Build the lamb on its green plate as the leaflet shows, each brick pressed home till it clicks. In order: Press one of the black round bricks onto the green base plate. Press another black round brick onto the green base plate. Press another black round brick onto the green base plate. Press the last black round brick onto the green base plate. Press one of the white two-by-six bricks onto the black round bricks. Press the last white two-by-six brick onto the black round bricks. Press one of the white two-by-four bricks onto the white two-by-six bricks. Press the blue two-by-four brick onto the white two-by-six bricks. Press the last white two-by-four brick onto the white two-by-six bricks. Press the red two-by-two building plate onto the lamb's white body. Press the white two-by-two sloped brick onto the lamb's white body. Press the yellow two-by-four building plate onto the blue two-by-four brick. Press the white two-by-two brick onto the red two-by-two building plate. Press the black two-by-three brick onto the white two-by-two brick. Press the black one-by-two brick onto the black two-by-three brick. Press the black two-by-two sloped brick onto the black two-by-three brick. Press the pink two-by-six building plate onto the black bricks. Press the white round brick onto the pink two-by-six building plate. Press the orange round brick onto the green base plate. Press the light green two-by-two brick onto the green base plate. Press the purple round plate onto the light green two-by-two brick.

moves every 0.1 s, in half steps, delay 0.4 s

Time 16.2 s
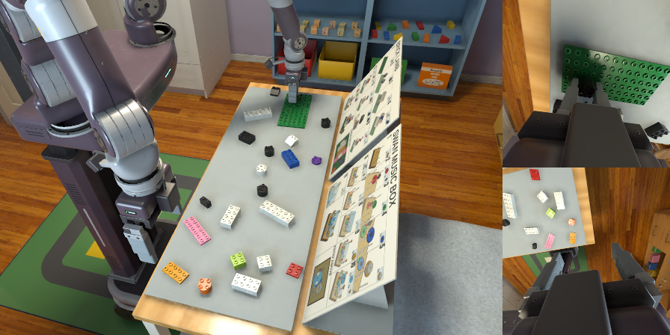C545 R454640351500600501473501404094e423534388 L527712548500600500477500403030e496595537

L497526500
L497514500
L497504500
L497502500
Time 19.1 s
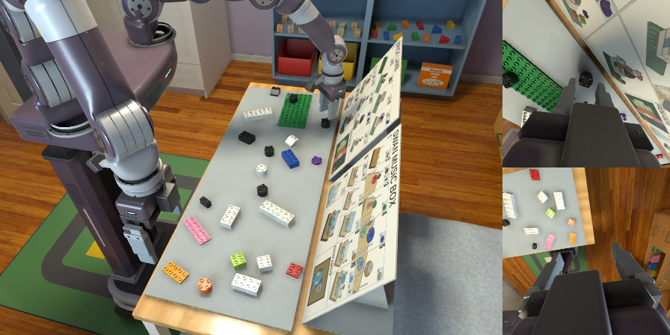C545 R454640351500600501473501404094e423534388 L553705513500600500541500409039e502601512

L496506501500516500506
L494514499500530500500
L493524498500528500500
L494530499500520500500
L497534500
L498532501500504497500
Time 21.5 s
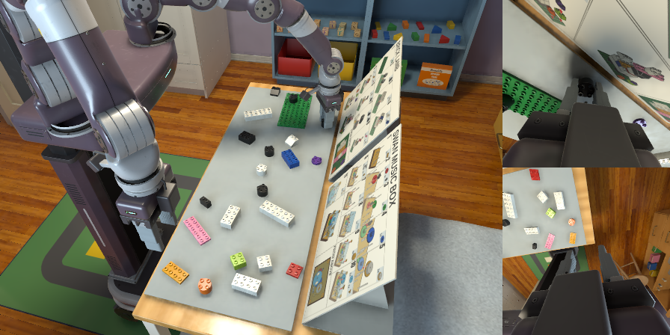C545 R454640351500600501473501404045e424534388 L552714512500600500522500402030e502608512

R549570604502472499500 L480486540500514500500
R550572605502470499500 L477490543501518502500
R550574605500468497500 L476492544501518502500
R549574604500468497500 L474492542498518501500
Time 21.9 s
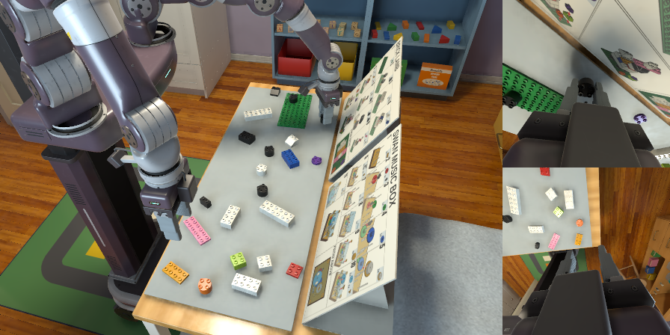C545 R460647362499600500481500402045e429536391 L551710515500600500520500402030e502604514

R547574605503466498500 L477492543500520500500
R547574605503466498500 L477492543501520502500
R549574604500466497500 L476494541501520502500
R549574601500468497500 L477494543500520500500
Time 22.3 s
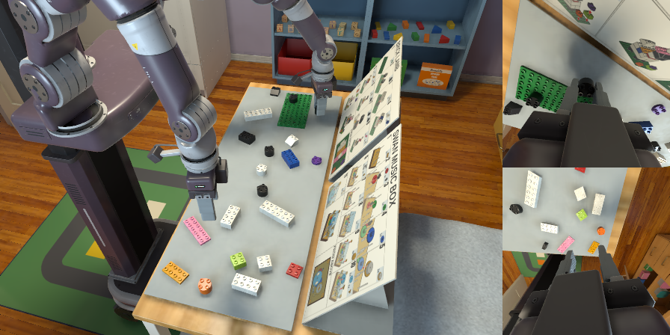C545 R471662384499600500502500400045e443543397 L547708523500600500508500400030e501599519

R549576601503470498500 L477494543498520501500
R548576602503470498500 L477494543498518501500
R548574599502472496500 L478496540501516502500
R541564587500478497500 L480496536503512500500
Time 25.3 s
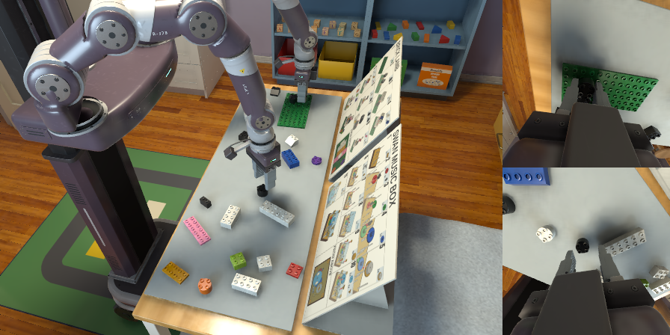C545 R497702439500600500553500415045e471582433 L535711546499600500475500403030e497597534

L500500500
L500502500
L500506500
L497510500
L497516500
L497522500500502500500
L497526500
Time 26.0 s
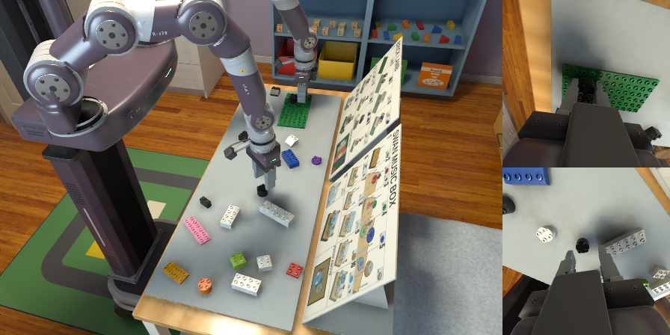C545 R497702439500600500553500415045e471582433 L535711546499600500475500403030e497598535

L497526500
hold
hold
L497514500
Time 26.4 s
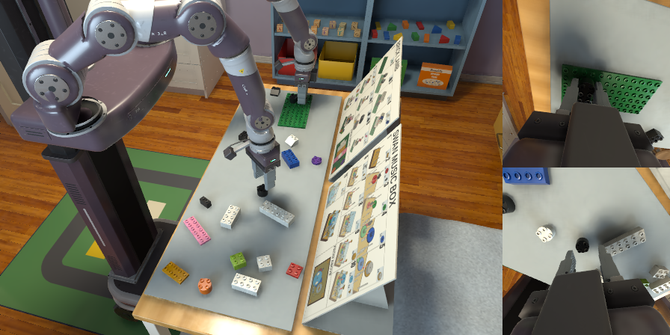C545 R497702438500600500553500415045e471582433 L535713546500600500474500403030e497600535

L496504498
L496502498
hold
hold
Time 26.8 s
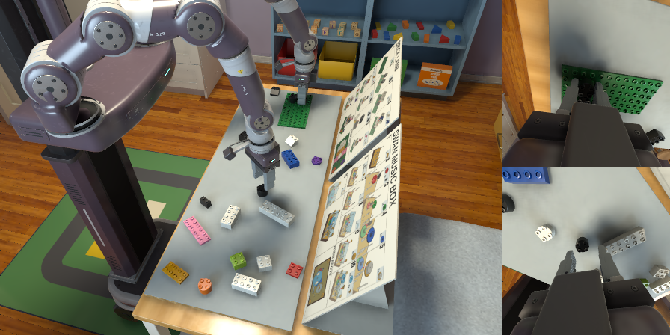C545 R497702438500600500553500415045e471582433 L535713546500600500474500403030e497600535

hold
R492510503500502500500
R488518507500504500500
R488530507500504500500
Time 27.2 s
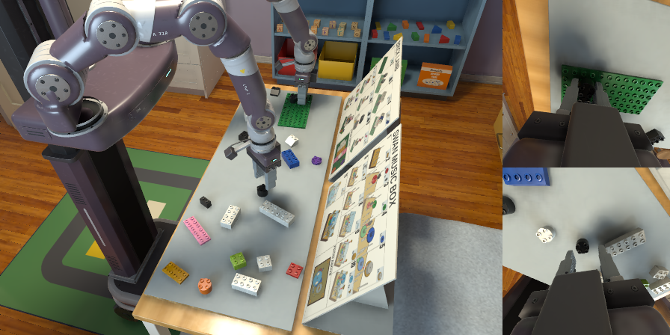C545 R497703439500600500553500415045e471582433 L535713546500600500474500403030e497599535

R492536506
R495538504 L497500500
R497536500
R499528498
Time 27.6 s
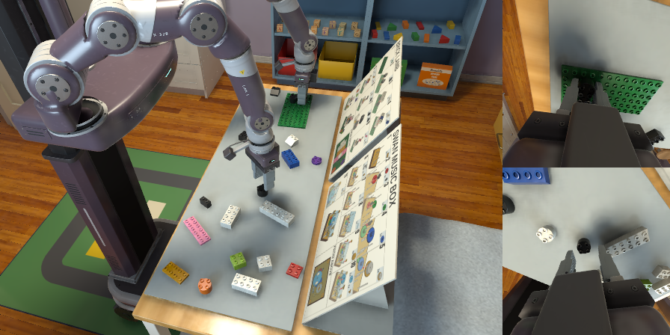C545 R496704439500600500552500415045e471583434 L535713546500600500474500403030e497599535

R499516498
R497508500
hold
hold
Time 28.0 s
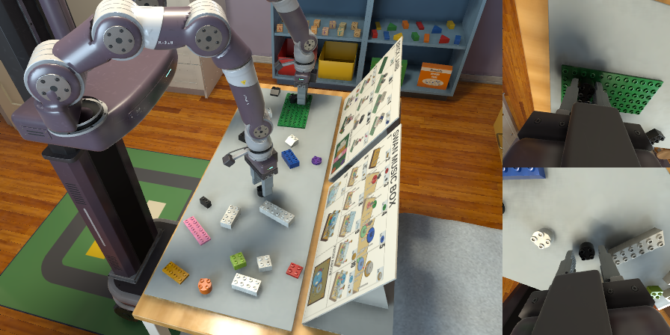C545 R495712440500600500551500414045e472590435 L535713546500600500474500403030e497599535

hold
R499502498500502500460 L499500498500500500510
R499502498500502500460 L499500498500500500509
R499500498500500500460
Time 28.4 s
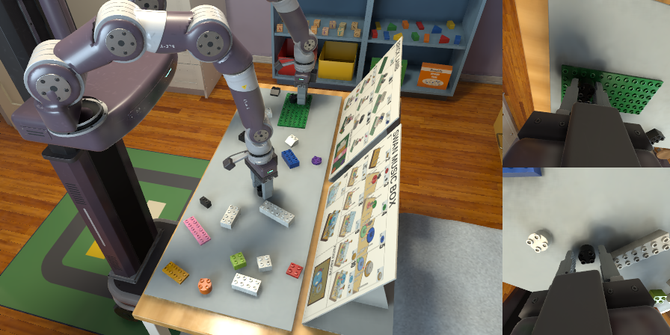C545 R495714440500600500551500414045e472592435 L535713546499600500474500403030e497599535

R497500500500500500490
R497502500500500500490
R499502498500500500490
R499494498 L497492500
R498478501 L497476500
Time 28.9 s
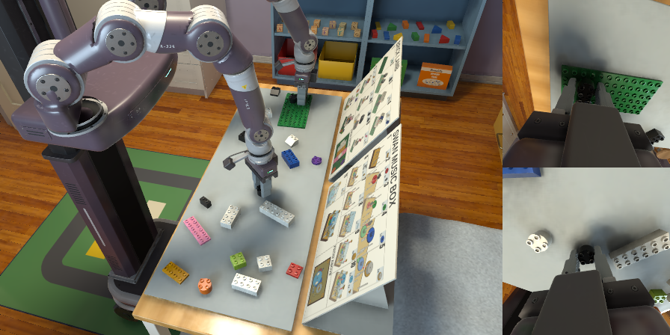C545 R495714440500600500551500414030e472592435 L535713546499600500474500403039e497599535

R505462516499510498500 L479460486500492500500
R518450547499528498500 L448454464500482500500
R527448572500544500500 L425458452500476500500
R534456590503556500500 L422468451500474500500
R538468599502560499500 L437482460500480500500
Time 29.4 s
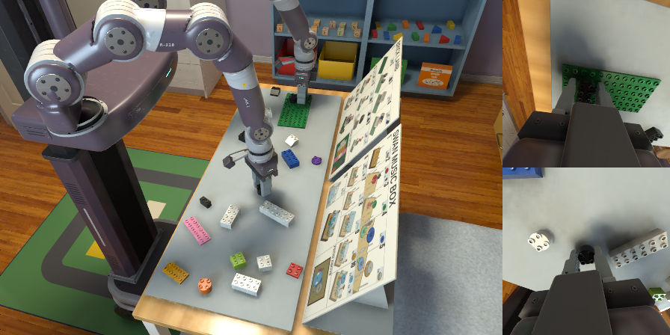C545 R495712440500600500551500414030e472590435 L535711546499600500474500403039e497597535

R541480602502562499500 L458494472500488500500
R539492596502556499500 L477500483
R533504583502544499500
R522512559502528499500 L495500496
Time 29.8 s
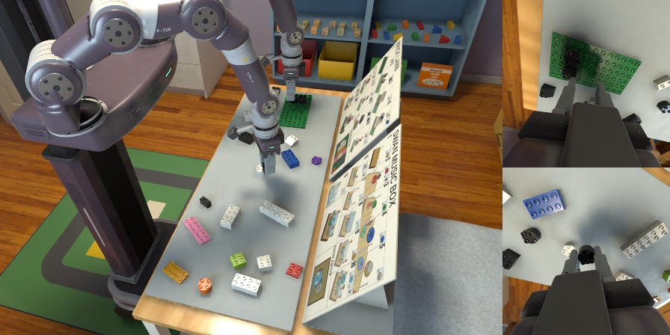C545 R501701454500600499523499403030e469584444 L522702538500600500490500401039e494582531

R512518531503514498500
R504518512503506498500
hold
hold
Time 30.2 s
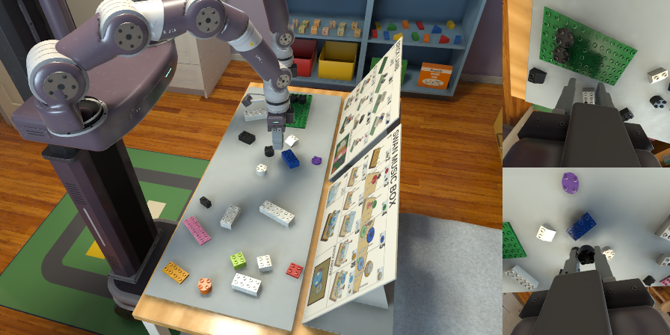C545 R509699475500600498484498401030e468590454 L517701535501600500495500400039e493579529

hold
hold
B500506500
B499518500
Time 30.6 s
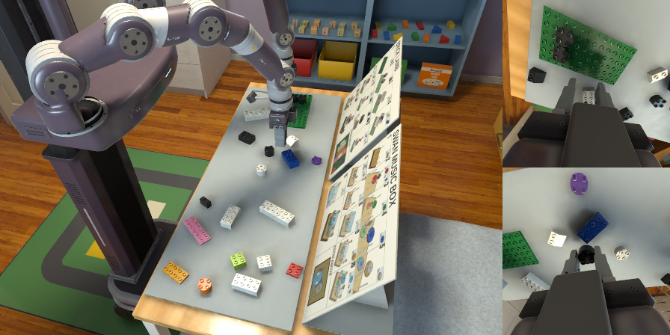C545 R510701479500600500477500403030e468595456 L517701534500600500495500400039e493579528

B499530499
B498541499
B498549499
B497555499
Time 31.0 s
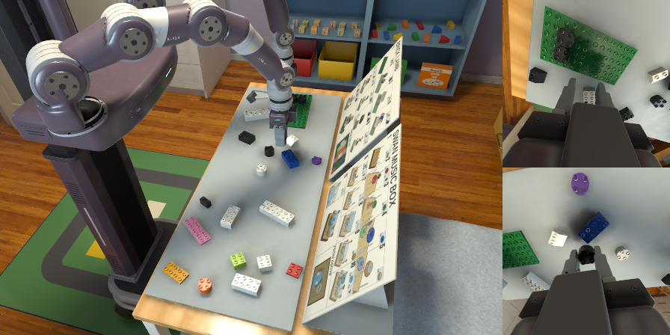C545 R511701480500600500477500403030e468595457 L517701535500600501495501400039e493579529

B497559499
B497559499
B498556499
B498550500
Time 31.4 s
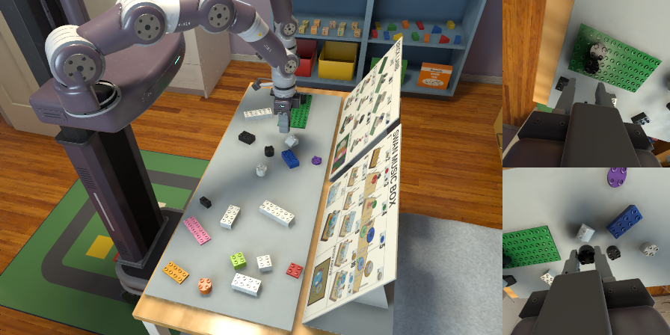C545 R515701498500600500477500403030e471595472 L521701554500600500494500400039e497579545

B498542500
B498531500
B499519499
hold
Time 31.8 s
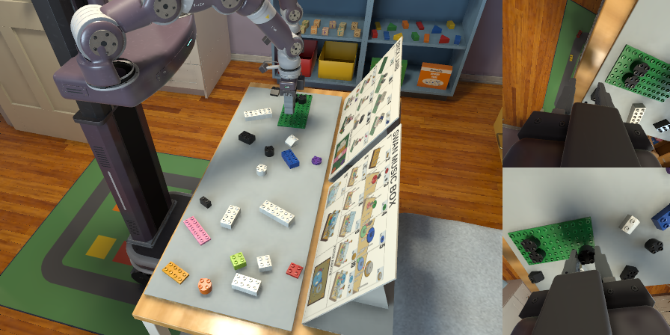C545 R521701522500600499477500403030e477595496 L527701577500600500494500400039e503579568

hold
hold
hold
hold
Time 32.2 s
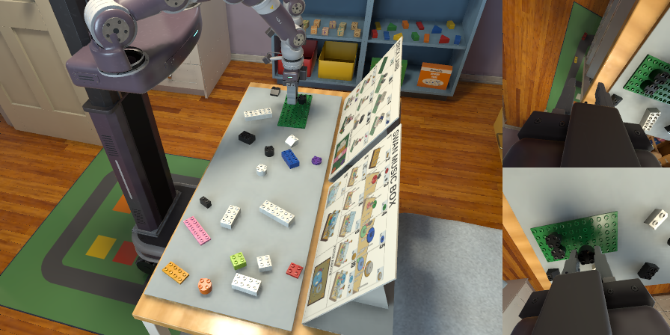C545 R523701533500600499477500403030e480595510 L530701588500600500494500400039e506579582

hold
R497502500
hold
hold
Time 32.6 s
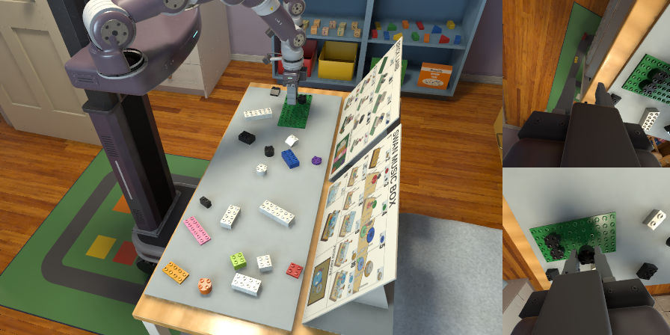C545 R523701532500600500477500403030e480595510 L530701587500600500494500400039e506579582

hold
R494504505
R489510509500502500500
R488516507
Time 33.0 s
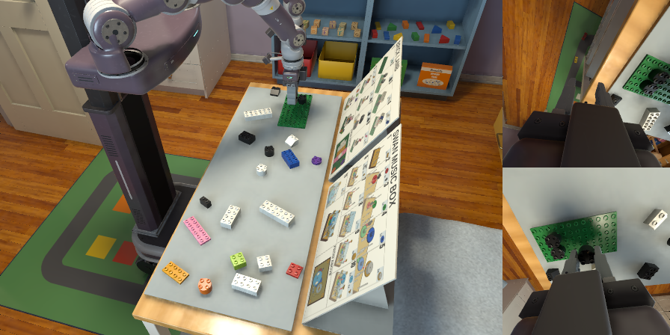C545 R523701532500600500477500403030e480595510 L530701588500600500494500400039e506579582

R491520502
R494524499
R497526500
R497528500
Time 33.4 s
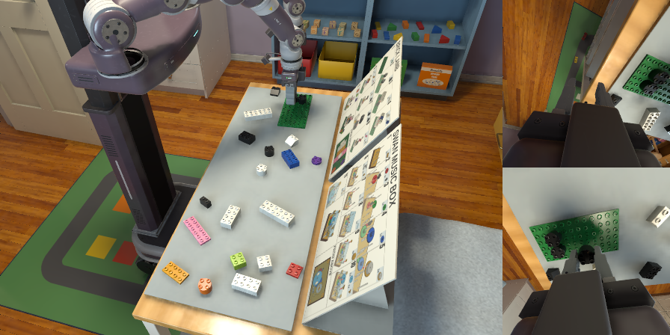C545 R522703534500600500476500403030e480596510 L530701588500600500494500400039e506579582

R499526498
R499516498
hold
hold
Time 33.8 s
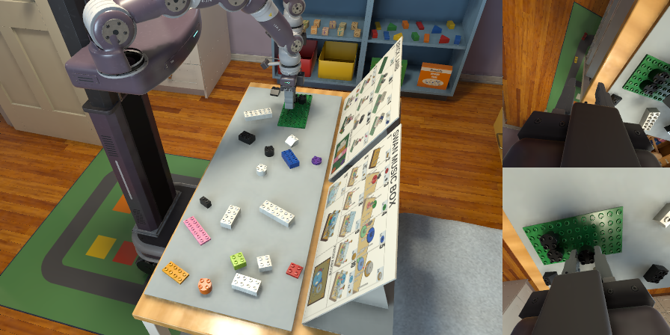C545 R521708534500600500476500403030e480600511 L530701588500600500494500400039e506579582

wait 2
R497506500
R498508501
R498510501
R500510500
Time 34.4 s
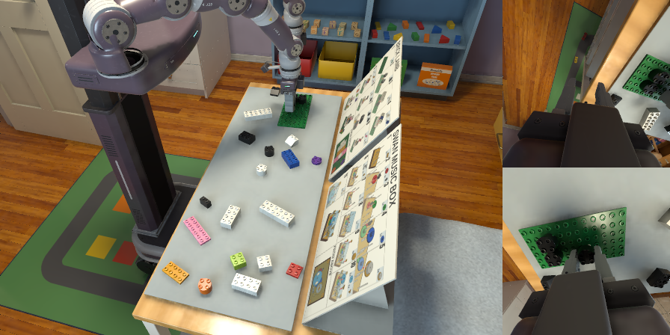C545 R521710534500600500476500403030e480603511 L530701588500600500494500400039e506579582

R499516498
R499524498
R499528498
R499528498
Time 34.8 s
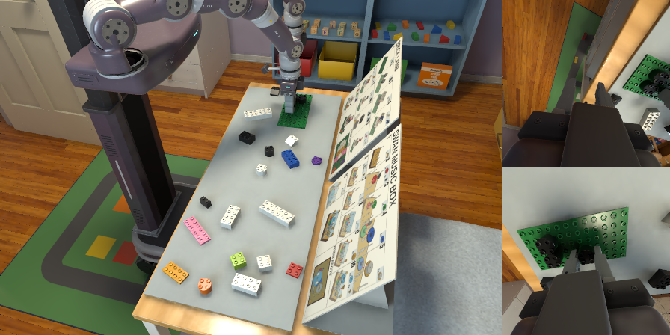C545 R521712534500600499476499403030e480605511 L530701588500600500494500400039e506579582

hold
hold
R497512500
R496502498
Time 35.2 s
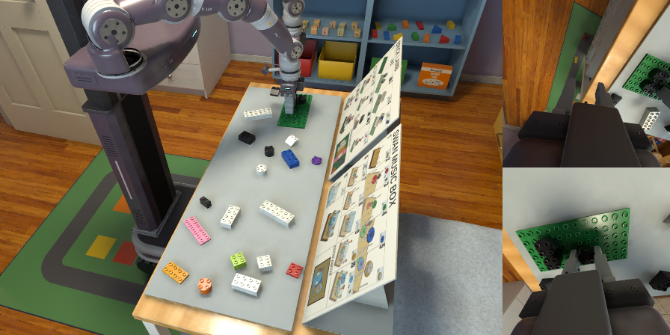C545 R521713534500600500476500403031e480607511 L529701588501600500494500400039e506579582

R496500498
hold
hold
hold
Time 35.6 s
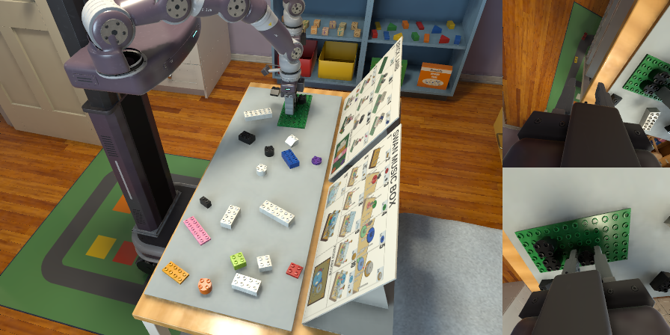C545 R522713534500600500476500403030e480607511 L530701588500600500494500400039e506580582

hold
R500500500
R500500500500500500510 L499502498500500500506
R499500498500500500509
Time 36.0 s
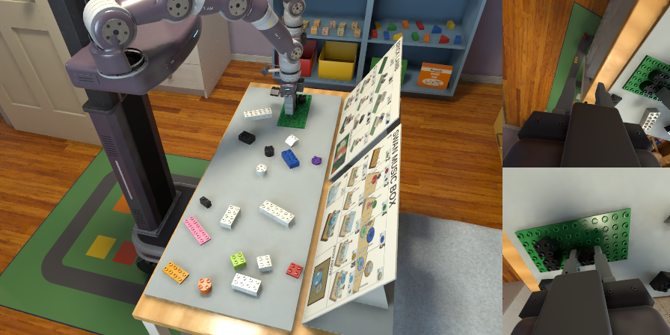C545 R521713534500600500476500403030e480606511 L530701588500600500494500400039e506579582

hold
L497500500
R497498500 L498500497
R499482498 L494498482
R498464491 L488496461
